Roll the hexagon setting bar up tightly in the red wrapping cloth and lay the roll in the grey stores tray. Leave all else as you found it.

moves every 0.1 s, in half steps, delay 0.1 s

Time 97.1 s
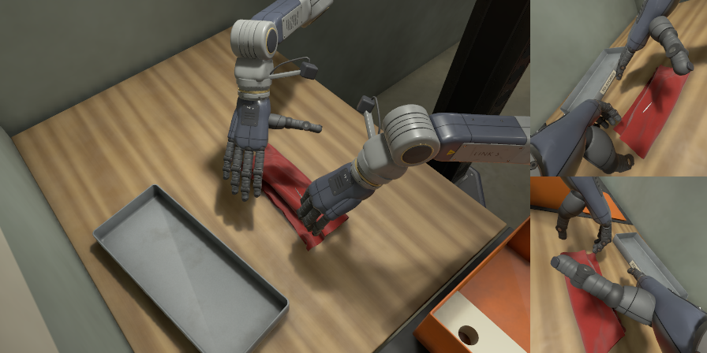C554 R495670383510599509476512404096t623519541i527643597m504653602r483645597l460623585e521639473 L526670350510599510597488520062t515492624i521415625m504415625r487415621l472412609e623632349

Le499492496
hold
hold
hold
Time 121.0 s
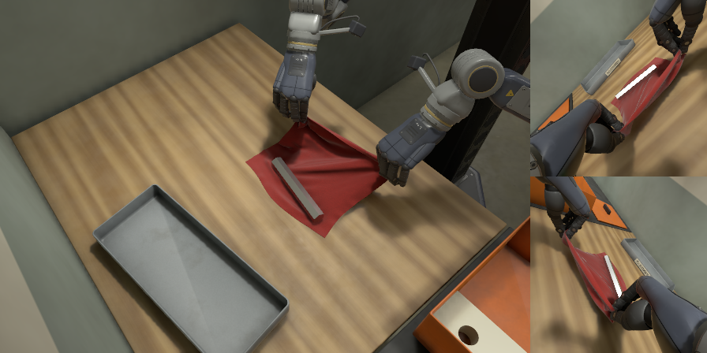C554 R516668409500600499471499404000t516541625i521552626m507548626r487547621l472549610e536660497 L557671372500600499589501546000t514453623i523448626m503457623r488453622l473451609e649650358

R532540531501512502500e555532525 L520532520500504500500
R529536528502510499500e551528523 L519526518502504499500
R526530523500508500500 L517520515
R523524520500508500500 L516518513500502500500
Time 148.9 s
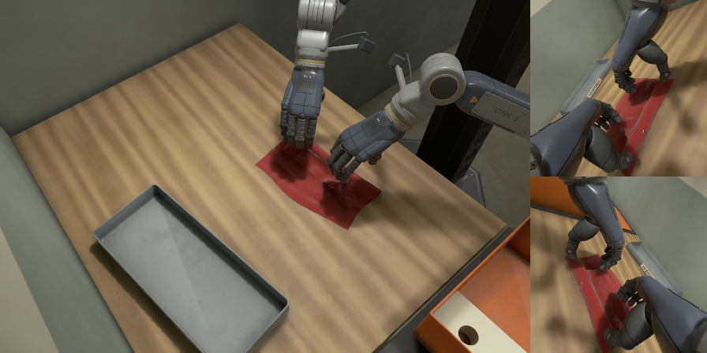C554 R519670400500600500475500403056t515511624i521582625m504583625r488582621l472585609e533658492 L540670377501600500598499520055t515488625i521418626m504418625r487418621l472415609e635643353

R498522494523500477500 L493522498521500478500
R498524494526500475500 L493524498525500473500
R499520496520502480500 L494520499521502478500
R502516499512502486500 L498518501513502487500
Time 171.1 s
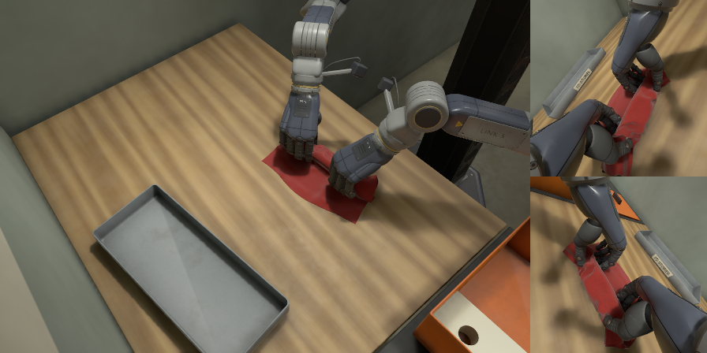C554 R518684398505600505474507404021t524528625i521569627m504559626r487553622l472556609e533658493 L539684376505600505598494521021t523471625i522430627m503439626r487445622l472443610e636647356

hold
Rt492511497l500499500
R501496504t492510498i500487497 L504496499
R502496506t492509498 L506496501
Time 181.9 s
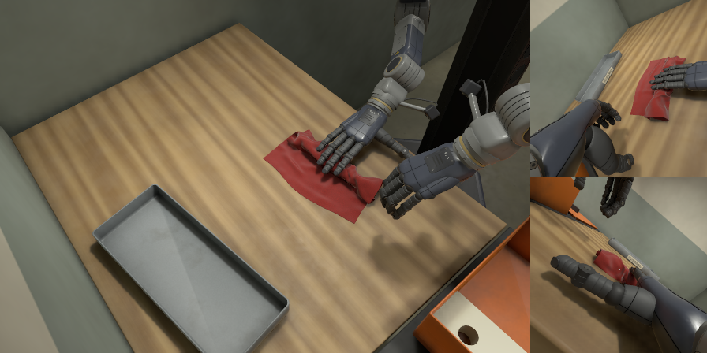C554 R543698396471591470438458433096t623519541i526645595m504654601r482646596l460626581e595674504 L561663352500600500599500512061t515491624i521415626m504415625r487414621l472412609e659641353

R484510487l500496505
R479510483
R477508480502500496500l500497504
R475508479l500498503
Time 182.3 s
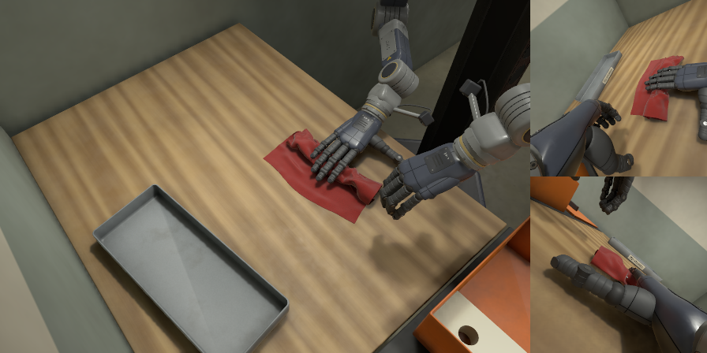C554 R539699392471591471438459433096t623519541i526644596m504654602r482645597l460625583e580675503 L561663352500600500599500512061t515491624i521415626m504415625r487414621l472412609e659641353

R478508479
R487506487
hold
hold
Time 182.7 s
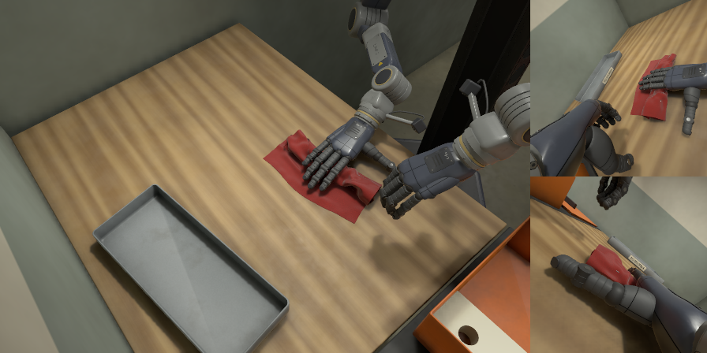C554 R535699388471591471438459433096t623519541i526643596m504654602r482645597l460625583e564674499 L561663352500600500599500512061t515491624i521415626m504415625r487414621l472412609e659641353

hold
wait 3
R496508498
R486510488
R478510479
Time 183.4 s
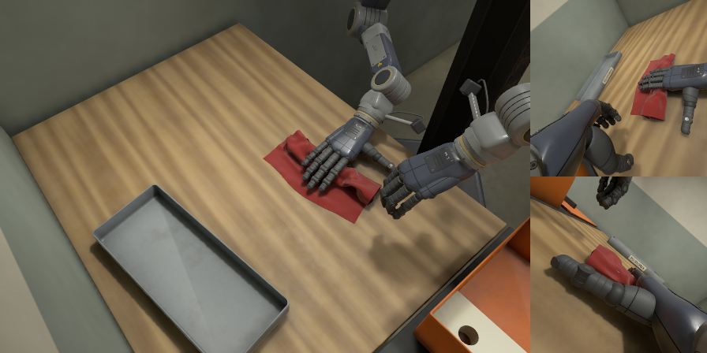C554 R535699387471591471438459433096t623519541i526643596m504654602r482645597l460625583e563673499 L561663352500600500599500512061t515491624i521415626m504415625r487414621l472412609e659641353

R473510475501500494500
R475510479
R481508482l500499501
R486494488
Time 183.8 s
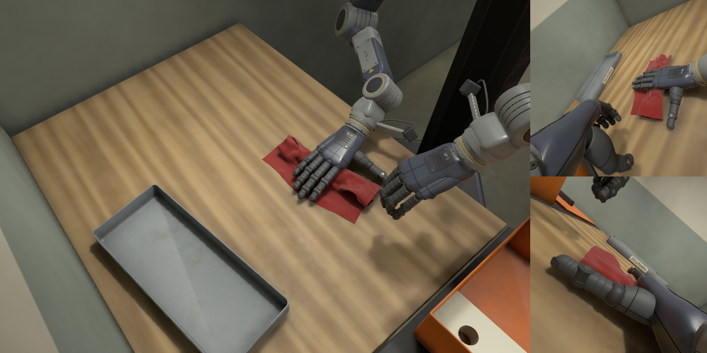C554 R530699382472592471438460433096t623519541i526643596m504654602r482645597l460624584e555671494 L561663352500600500599500512061t515491624i521415626m504415625r487414621l472412609e659641353

R492464496l500499501
R502502503500500500500
hold
hold
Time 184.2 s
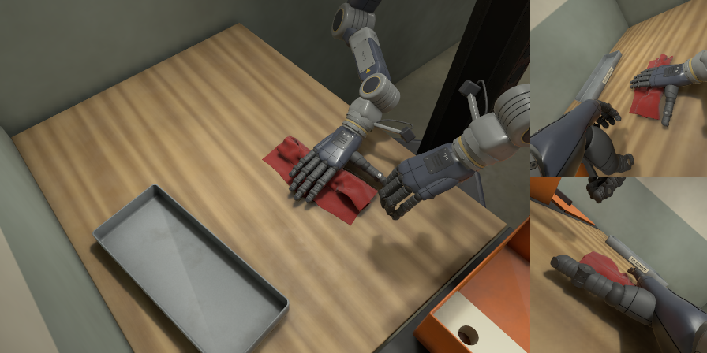C554 R529700381473592472437461433096t623519541i526643596m504654602r482645597l460623585e553670492 L561663352500600501599500512061t515491624i521415626m504415625r487414621l472412609e659641353

R501500502
hold
hold
hold
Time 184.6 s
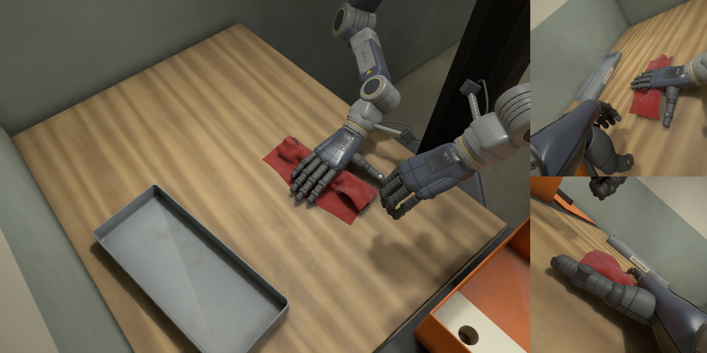C554 R529699381473592472437461433096t623519541i526643596m504654602r482645597l460623585e554670492 L561663352500600500599500512061t515491624i521415626m504415625r487414621l472412609e659641353

hold
R502482503
R504462505
R509446511498498501500
R517440522498496501500e497500510
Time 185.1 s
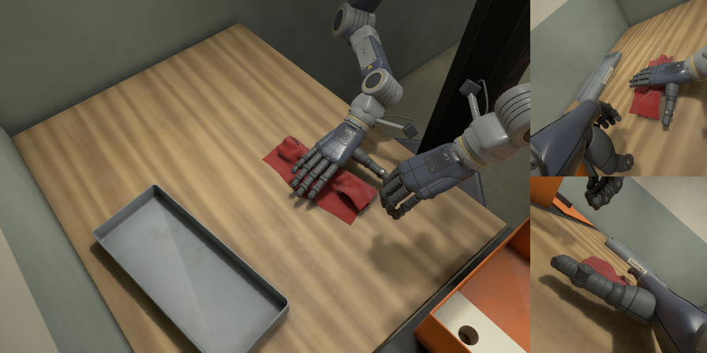C554 R529694382473592472438461433096t623519541i526643596m504654602r482645597l460623585e554670492 L561663352500600501599500512061t515491624i521415626m504415625r487414621l472412609e659641353

R530460535499496498500
R541484542
R537498537
R525502526
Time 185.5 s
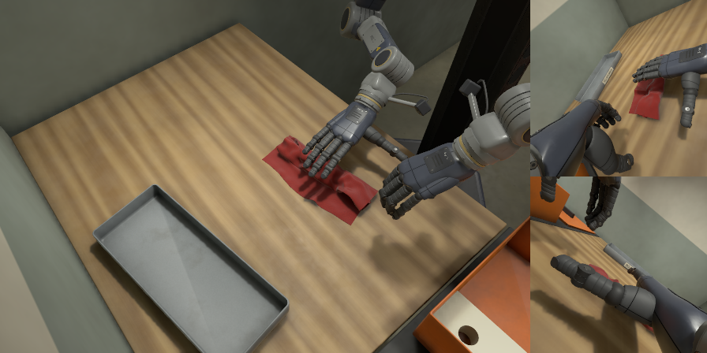C554 R536687389474592470439460432096t623519541i526643596m504654602r482645597l460623585e559672497 L561663352500600501599500512061t515491624i521415626m504415625r487414621l472412609e659641353

R513502513
hold
hold
R500500503
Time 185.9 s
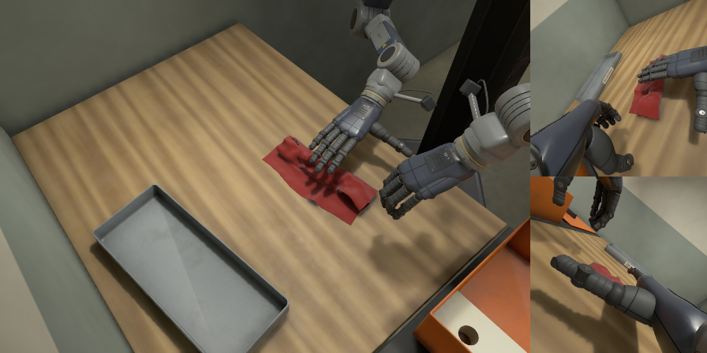C554 R539687391474592470439460431096t623519541i526643596m504654602r482645597l460623585e566674500 L561663352500600501599500512061t515491624i521415626m504415625r487414621l472412609e659641353

R501502504
R504516505
R504530505
R502534503
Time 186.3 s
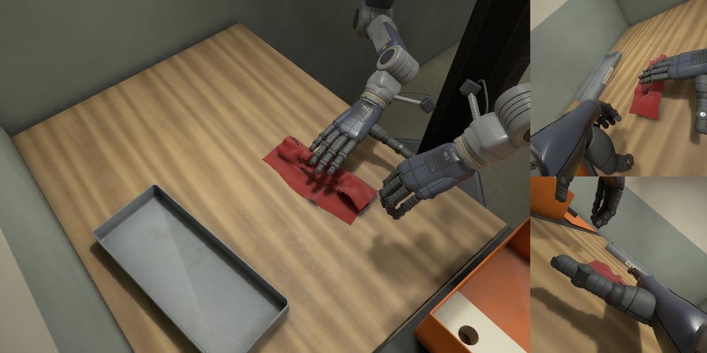C554 R539690391474592470439460431096t623519541i526643596m504654602r482645597l460623585e568674501 L561663352500600500599500512061t515491624i521415626m504415625r487414621l472412609e659641353

R502534503
R502532503
R501528502
R501518502
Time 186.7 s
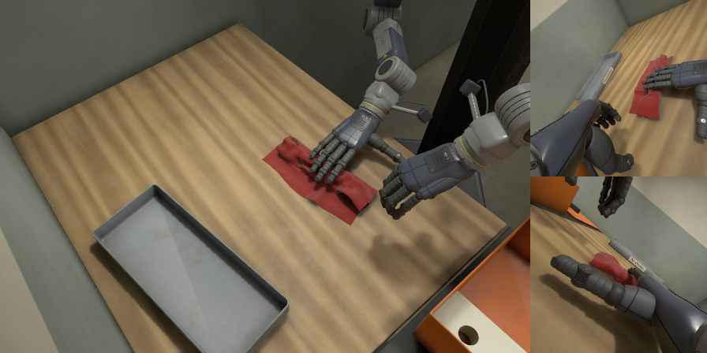C554 R539697391473592470439460431096t623519541i526643596m504654602r482645597l460625582e575675502 L561663352500600500599500512061t515491624i521415626m504415625r487414621l472412609e659641353

Rl501496505
Rl501495506
Rl501494507
Rl502493508
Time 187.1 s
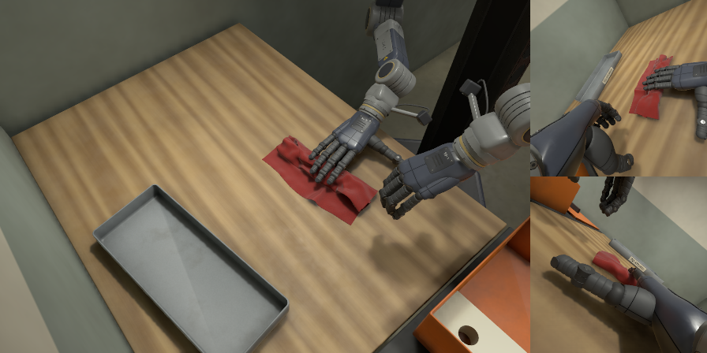C554 R539698391472591470440459432096t623519541i526644596m504654602r482646596l459626581e576675503 L561663352500600500599500512061t515491624i521415626m504415625r487414621l472412609e659641353

Rl502492509
R499508498
R494510492l501493508
R487510487l501494507
R482510484
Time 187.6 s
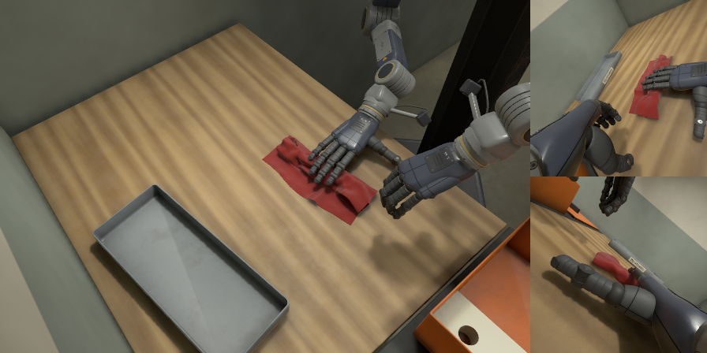C554 R538698390471591470440458432096t623519541i526643596m504654602r482645597l460625582e572675502 L561663352500600500599500512061t515491624i521415626m504415625r487414621l472412609e659641353

R478510479
R476510476l500497504
R473510475501500494500l500498502
R475510474
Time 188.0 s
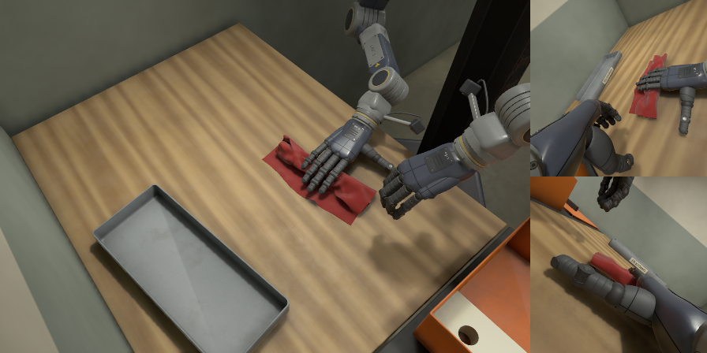C554 R534698385472591470440459432096t623519541i526643596m504654602r482645597l460624584e561673497 L561663352500600500599500512061t515491624i521415626m504415625r487414621l472412609e659641353

R473508475l499497504
R476504476
R474506477l500499502
R476510476
